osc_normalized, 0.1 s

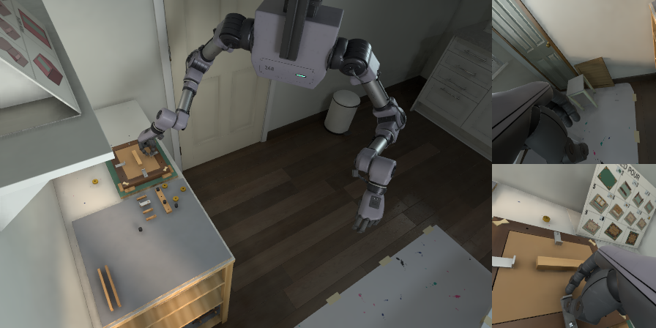R 251 -557 58, 8 6 -100, 27 -96 -4, 0, tips 14 36 124, 21 56 125, 5 45 62, -12 43 55, -28 41 51. L 402 401 202, 1 -1 -100, -100 1 -1, 34, tips 15 -23 124, 23 -71 125, 5 -71 125, -11 -40 66, -27 -38 60. Base. Camera 1125 125 1142, -66 -15 -73, -30 95 8

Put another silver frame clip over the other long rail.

[0.000, -0.001, 0.007, 0.000, 0.000, 0.000, 0.96, 0.000, 0.000, 0.000, 0.000, 0.000, 0.000, 0.000, 0.000, 0.000, 0.000, 0.000, 0.000, 0.000, 0.000, 0.000, 0.000, 0.000, 0.000, 0.000, 0.000, 0.000, 0.29, 0.000, 0.000, 0.000, 0.000, 0.000, 0.000, 0.000, 0.000, 0.000, 0.000, 0.000, 0.000, 0.000, 0.000, 0.000, 0.000, 0.000, 0.000]
